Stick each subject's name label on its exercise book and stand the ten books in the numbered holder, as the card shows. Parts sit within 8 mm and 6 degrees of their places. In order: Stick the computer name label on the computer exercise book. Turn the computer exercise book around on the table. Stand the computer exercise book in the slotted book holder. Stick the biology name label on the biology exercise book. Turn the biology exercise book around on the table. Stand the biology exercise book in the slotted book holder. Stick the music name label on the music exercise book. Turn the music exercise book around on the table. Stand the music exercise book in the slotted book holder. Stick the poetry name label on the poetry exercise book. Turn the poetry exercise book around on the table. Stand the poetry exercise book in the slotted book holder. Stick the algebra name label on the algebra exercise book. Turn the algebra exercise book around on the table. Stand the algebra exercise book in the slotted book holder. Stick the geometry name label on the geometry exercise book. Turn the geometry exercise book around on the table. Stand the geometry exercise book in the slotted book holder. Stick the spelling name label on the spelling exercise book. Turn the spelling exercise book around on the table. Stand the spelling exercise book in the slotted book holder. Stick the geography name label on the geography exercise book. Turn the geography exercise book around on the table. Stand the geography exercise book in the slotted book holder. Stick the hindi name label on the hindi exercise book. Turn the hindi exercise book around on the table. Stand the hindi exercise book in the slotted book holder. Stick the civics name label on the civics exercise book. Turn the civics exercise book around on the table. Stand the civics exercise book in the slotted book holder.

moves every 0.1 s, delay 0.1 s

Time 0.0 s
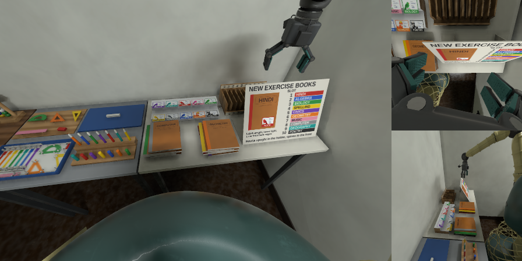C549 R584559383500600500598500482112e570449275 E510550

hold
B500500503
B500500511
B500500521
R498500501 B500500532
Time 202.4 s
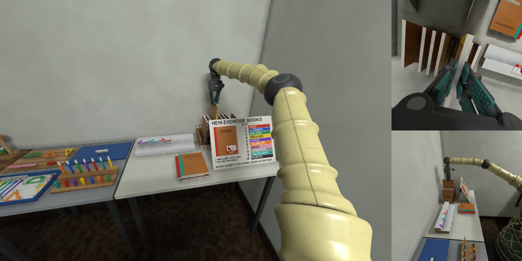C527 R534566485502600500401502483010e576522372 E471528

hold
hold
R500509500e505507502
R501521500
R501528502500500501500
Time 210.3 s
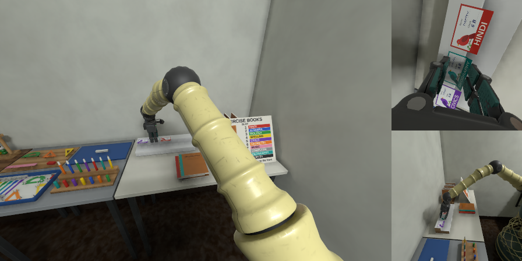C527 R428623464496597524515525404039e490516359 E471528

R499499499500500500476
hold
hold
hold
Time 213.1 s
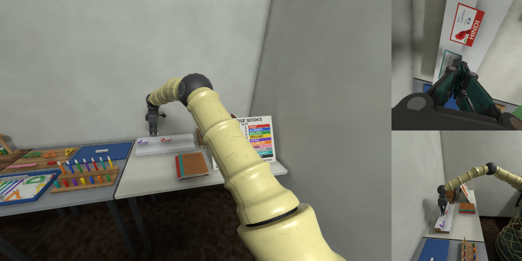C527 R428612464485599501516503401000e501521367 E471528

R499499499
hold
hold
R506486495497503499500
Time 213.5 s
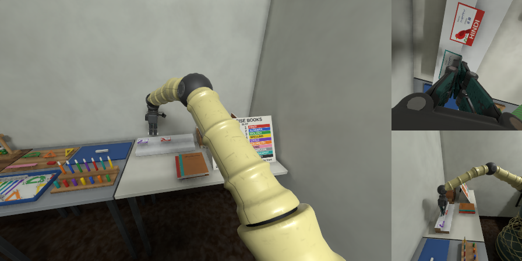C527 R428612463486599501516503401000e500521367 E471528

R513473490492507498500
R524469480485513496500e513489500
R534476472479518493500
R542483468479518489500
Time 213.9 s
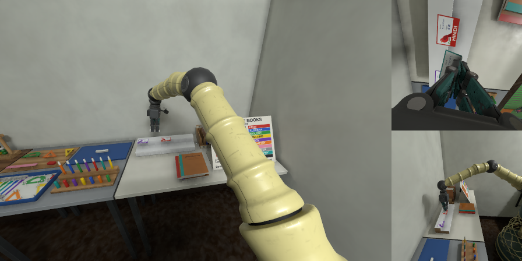C527 R435602457489599488501488401000e504517366 E471528

R547488464482514485500
R549491463489506481500
R551495464496498479500e501469479
R551500466502491478500e496464471
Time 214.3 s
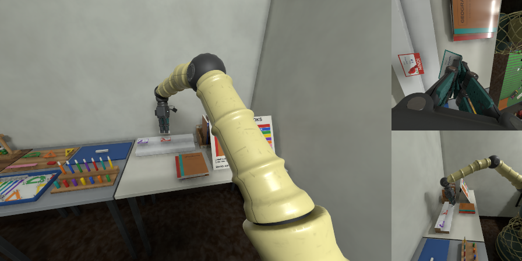C527 R455598442507595469481471406000e509507362 E471528

R551503466506487479500e492461465
R549505465509486485500e499457461
R548508465511486493500e511455460
R547512467512487502500e526456462
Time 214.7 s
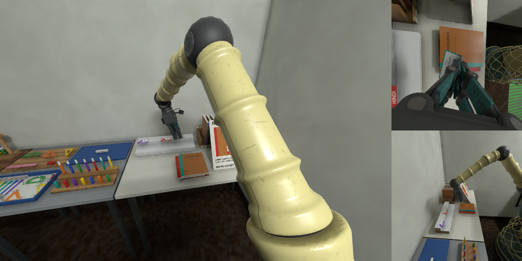C527 R477600427534592483492484402000e509490348 E471528

R545516469513489509500e541459466
R542518469514490515500e555462469
R539520469514490520500
R535525471515491520500
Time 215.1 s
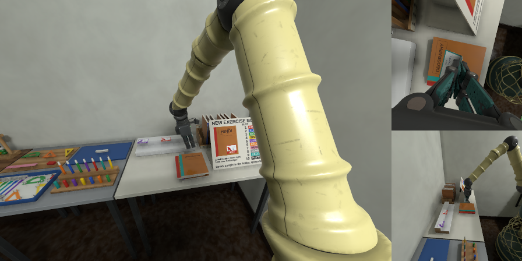C527 R496607414520598507509505401000e525472333 E471528

R529529475516492518500
R517529483513494512500
R508525491509497506500
R503515497504499502500
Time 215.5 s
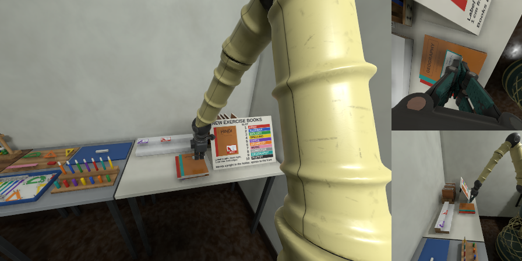C527 R506619405496596528516529406000e539466326 E471528

hold
hold
hold
hold
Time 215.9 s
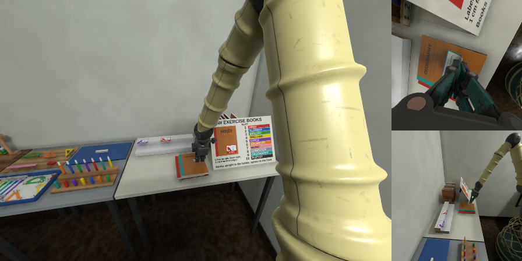C527 R507622404495595530516531406000e536466326 E471528

hold
R500500500
R500501501
hold
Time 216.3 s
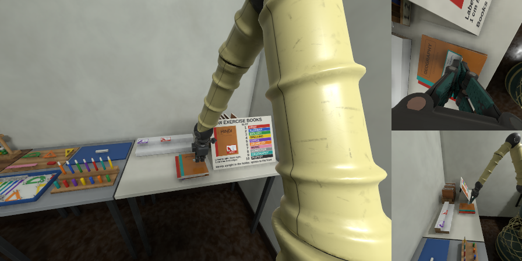C527 R507622404495595530516531406000e536466326 E471528

hold
hold
R500506497502500501500
R500513495503500501500
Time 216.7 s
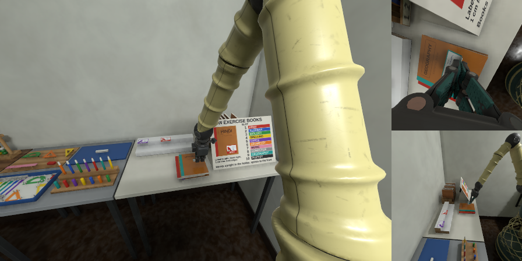C527 R507622404495595531516531406000e536467327 E471528

R501514493499500500500
R502511492493500498500
R503510492488500497500e535511521
R502510494484500497500e546517528
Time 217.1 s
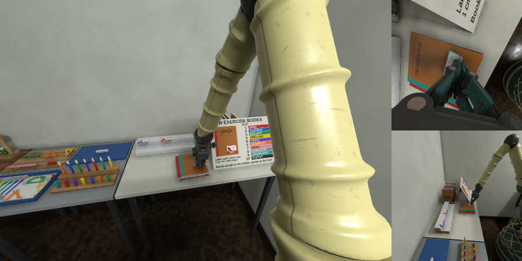C527 R508628401496597526516526405000e534469329 E471528

R500510496483500497500
R499510498483500498500
R499509499487500498500
R500508500492500499500
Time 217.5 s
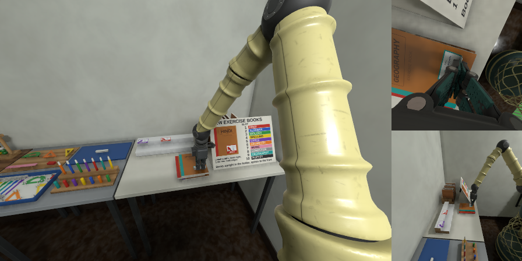C527 R508632400500600502517502401000e550476341 E471528

R499506500496500499500
R499508499498500499508
R499508499
hold
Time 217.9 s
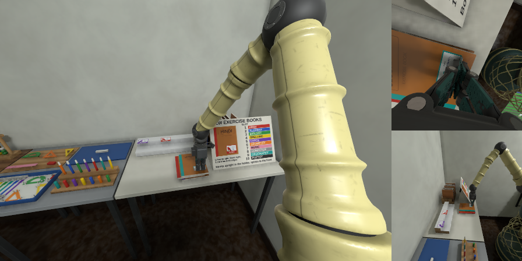C527 R508634400500600496517496402003e553480346 E471528

hold
hold
hold
R499499500
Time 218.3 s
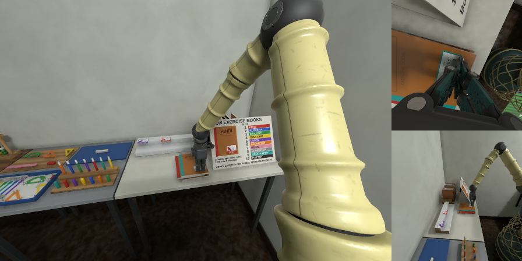C527 R508634400501600496517496401003e552481346 E471528

R499493500500500500540
R499487501502500500540
R499483503504500501540e504490488
R497488509503500501540e504496495
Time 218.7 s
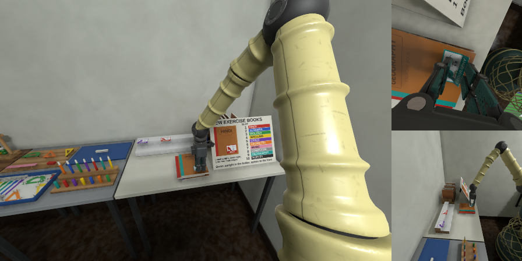C527 R507631400501600498517498401043e553479343 E471528

R495496516501500500540e500504505
R494505521500500500540e497510512
R495509521500500500527e496512515
R497513516e494513515
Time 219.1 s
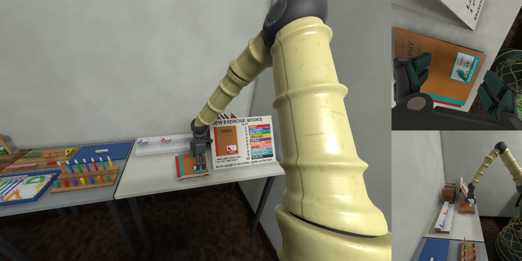C527 R506630407500600499517499401103e553480344 E471528

R499517511e494512514
R499518506501500500500e494510511
R500515502
R500511498
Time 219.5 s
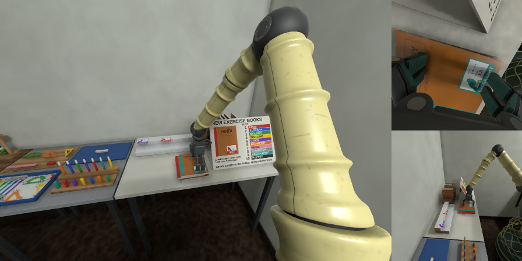C527 R505637411500600500517500401111e551485351 E471528

R499506498500499500500
R498504498500494500500
R497504497500487500500
R497504497500480500500
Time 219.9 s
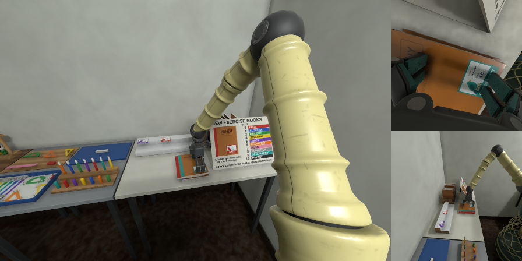C527 R505639411500600500523500403112e550487352 E471528

R496505496500474500500e516508506
R494505495500469500500e519510508
R493504496500466500500e519511508
R493504497500465500500e518512509
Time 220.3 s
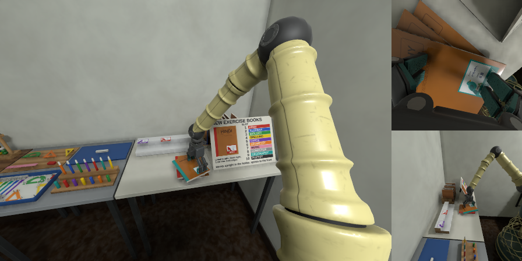C527 R502639410500600500559500419112e556489354 E471528

R492505497500464500500e518514510
R491505498500464500500e517515510
R491505499500465500500e516516510
R490505499500465500500e515516510
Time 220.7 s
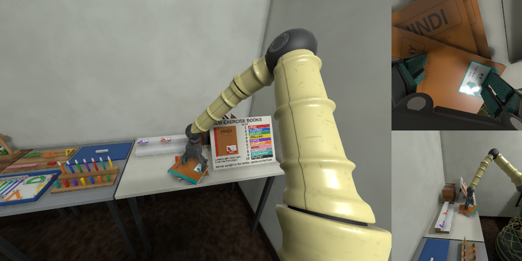C527 R498638409501600500592500460112e564494357 E471528

R489505499500464500500
R489505499500464500500
R489505499500464500500e511517511
R489505498500465500500e511518511
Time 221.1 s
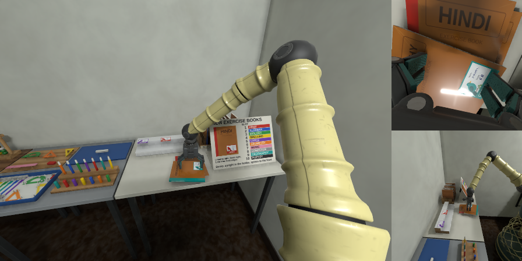C527 R494638408501600500599499512112e569500361 E471528

R489505497500465500500
R489505496500464500500
R489505496499464500500e507516509
R490505495499465500500e507517509
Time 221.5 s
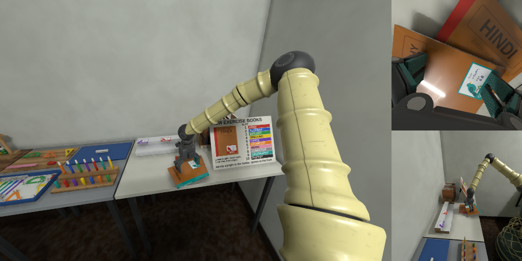C527 R489639407501600500580499560112e573506364 E471528

R490505495500465501500e506515508
R491505494500468501500e504513507
R492505494499472500500e503512506
R495505495499478500500e502510505
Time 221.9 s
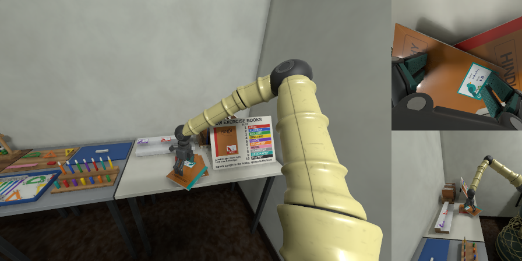C527 R485638405500600500543500590112e575511367 E471528

R497505496500484500500e503507504
R499505497500491500500e502505503
Re501504502
hold
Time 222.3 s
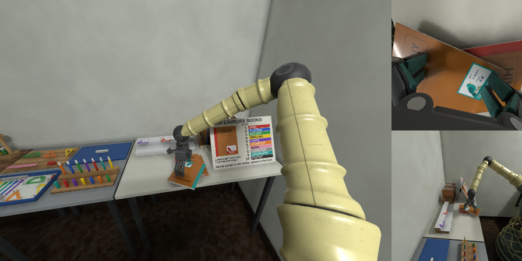C527 R484639404500600501525499597112e576514368 E471528

hold
R499491498501498499500
R499477497505497498489
R496467493514495495500
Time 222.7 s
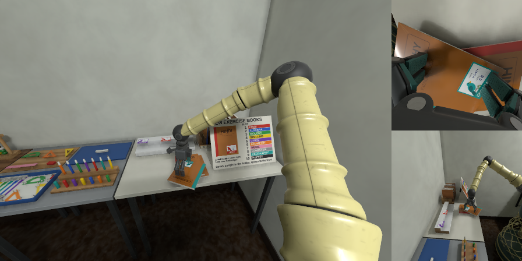C527 R483636403501600502524498597111e576512367 E471528

R494467489521493491480e469452473
R491476487524493488500e451451472
R490485487524494486487e440458474
R489490486524497485500e434469479
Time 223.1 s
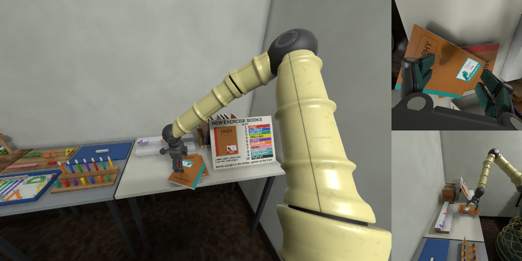C527 R481624400513594532512466593087e564494357 E471528

R489491483523501485482e429478481
R489493476522506487500e428487484
R488495470522509490480e425493481
R493498461522508495500e429494476
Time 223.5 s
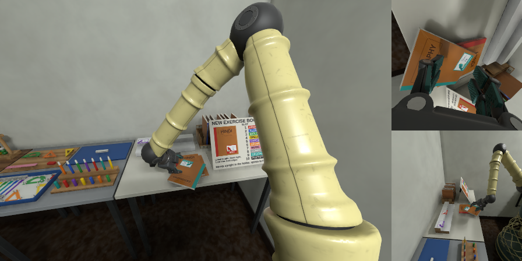C527 R476621391532574560506436576059e536484349 E471528

R501501451522506501500e438494474
R509508448523503505500e438501477
R512517453524500506489e428516482
R509523468521499503500
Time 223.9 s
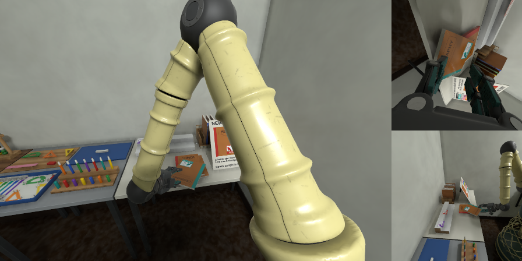C527 R477623371535550579512414549044e507482339 E471528

R505524486516500499500
R503517498510501498500
R501508500504500499500
hold
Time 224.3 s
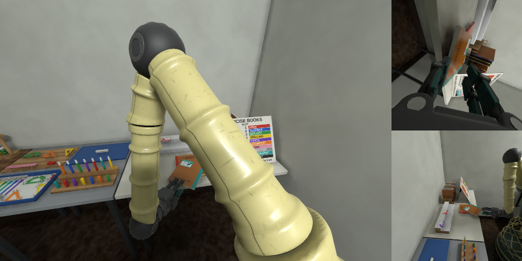C527 R480631365535533588512406530036e481495336 E471528

hold
R500501501501500499500
R502508505505500498500
R504514509509500497500
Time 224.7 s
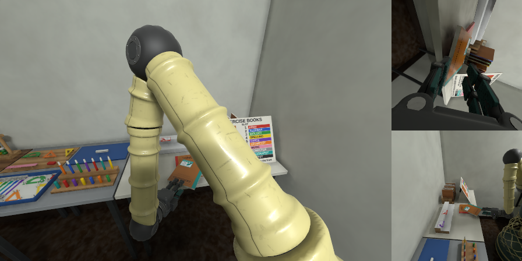C527 R480632365535531589511405529036e479496336 E471528

R505514515508500497500e479527506
R507510520505500498500
R509507521
R507504518501500500463
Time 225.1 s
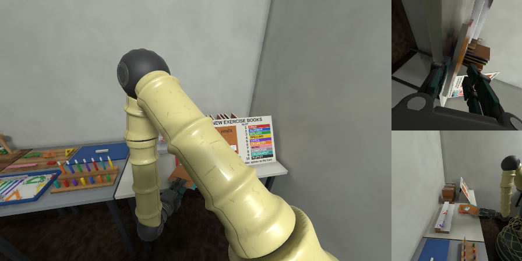C527 R482637372536521591508402519036e471506338 E471528

R503500509500500500500
R501497502
R500492499
R499491499
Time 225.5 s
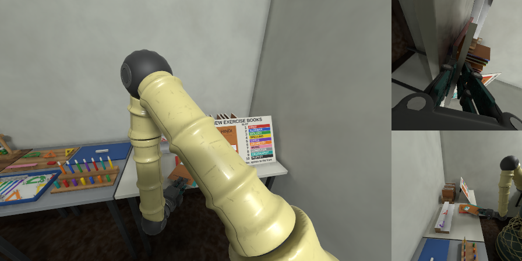C527 R484636376536520591507402519012e472506339 E471528

R499494499
hold
hold
hold
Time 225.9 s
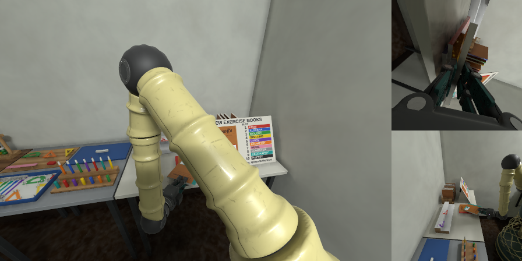C527 R484634376536519591507402518011e473504338 E471528

R499485504e517482498
R499468510e529466492
R499457520498501501500e538456487
R498452529e538458484
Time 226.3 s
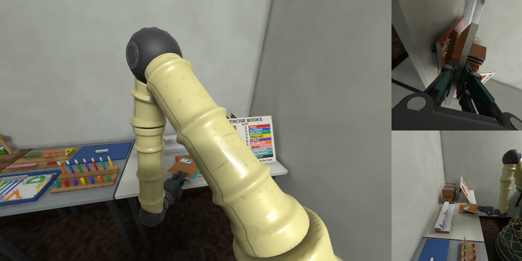C527 R483625379536522591508402520010e479497336 E471528

R496452536e537464485
R496454539501501499500e534470487
R498456540e531475489
R498457541501501500500e530479490
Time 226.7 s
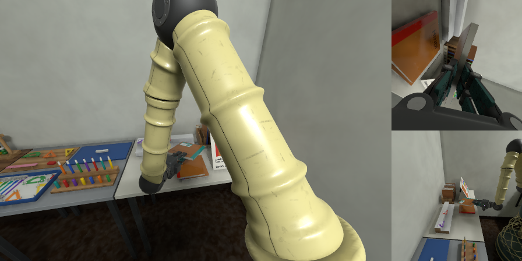C527 R482605395538522590508403521010e496480330 E471528

R499457542e529482492
R500458542500501501500e529485494
R504457542499502502500e533486495
R508457542498502504500e539487497
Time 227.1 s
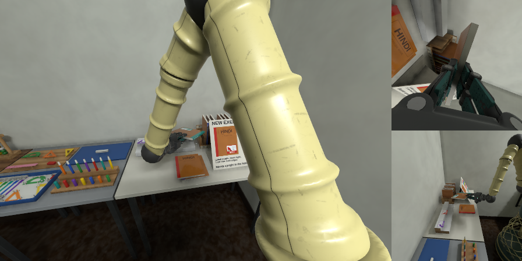C527 R482587413539524589510403522010e510472326 E471528

R513458542496503506500e544489499
R518461541494503508500e547491501
R521463540492504510500e552495503
R525464538491505512500e555499506
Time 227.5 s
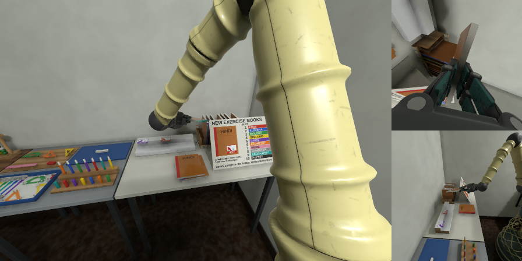C527 R489570432540537584521407530010e530467326 E471528

R530466535489506514500e558503508
R535467532487508515500e559507509
R539469528485509516500e558512512
R541470525485510517500e555517514
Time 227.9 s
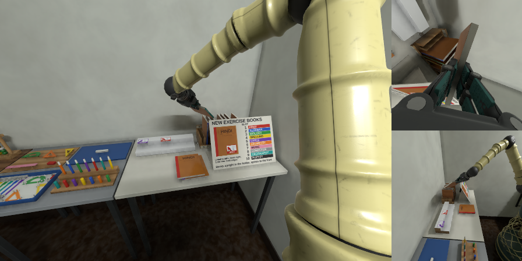C527 R503556446538561569545422544010e555468329 E471528

R543472525485512516500e546521516
R545473525485513515500
R546474526485513515500
R547474525487513514500e521523520
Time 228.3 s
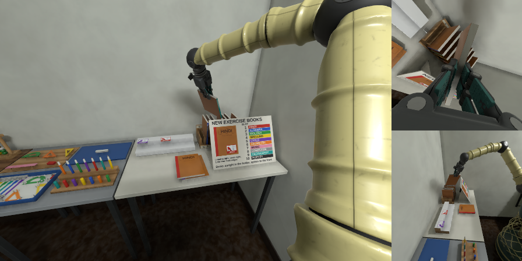C527 R522544457529585544570449550010e576477336 E471528

R549476524489514513500e516522520
R550479524491514512500e511521519
R550480523493514512500e509520518
R549482522496513511500e508519517
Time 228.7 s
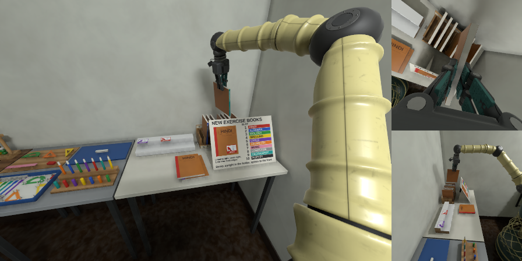C527 R544534468517596523588475541010e584487344 E471528

R551486523498513511500e508520517
R550492525498513511500e503523520
R543506527497512508500e494528527
R532520528495509505500e483534533
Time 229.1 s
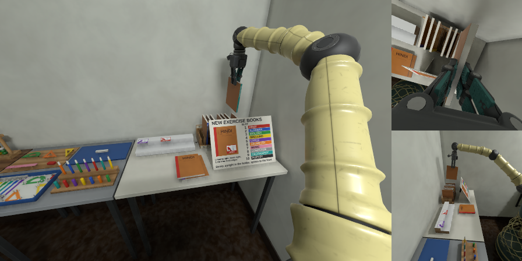C527 R566529478503599515597494523010e587497353 E471528

R516531523495505502500e482531530
R503536516496502500500e486524522
R497536509497501498500e492518515
R495535506497500498500e496515512
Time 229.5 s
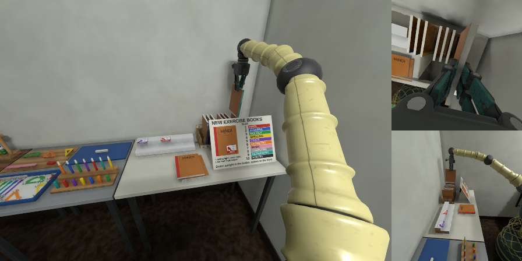C527 R573544487500600507599498517010e580510365 E471528

R496535506497500499500
R498536506497500500500
R500533504498500500500
R499528502498500500500
